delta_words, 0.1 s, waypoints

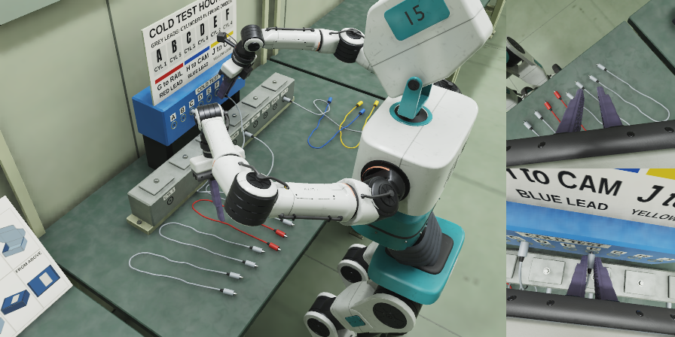R -87 880 1322, -36 90 25, 56 -1 83, 13. L -51 903 805, 16 93 -34, -90 0 -43, 27. Base. Camera 1103, 1 68 73, 100 -1 0

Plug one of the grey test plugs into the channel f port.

R left 6 down 1 away 3 tipleft 1 close 13 L left 1 B499500500
